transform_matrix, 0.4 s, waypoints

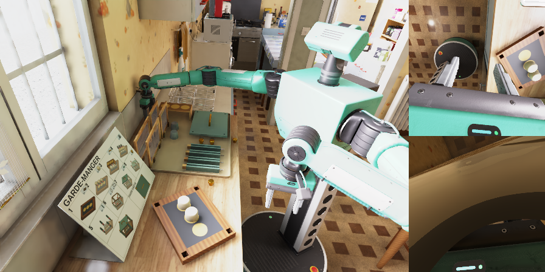R 596 -737 65, 0 0 -100, -62 -78 1, 68. L 484 301 299, 0 -1 -100, 77 -64 0, 63. Base. Camera 896 623 837, -37 -74 -56, -90 43 4
right matrix: 0.783 -0.623 -0.004 0.596 -0.623 -0.783 -0.004 -0.737 -0.001 0.005 -1.000 0.065; gripper: 0.068
left matrix: 0.635 0.772 -0.004 0.484 0.772 -0.635 -0.006 0.301 -0.007 0.001 -1.000 0.299; gripper: 0.063
base: 0.000 0.000 0.000

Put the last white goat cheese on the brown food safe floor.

right matrix: 0.782 -0.623 -0.003 0.598 -0.623 -0.782 -0.006 -0.739 0.002 0.006 -1.000 0.034
left matrix: 0.635 0.772 -0.004 0.484 0.772 -0.635 -0.006 0.301 -0.008 0.000 -1.000 0.299
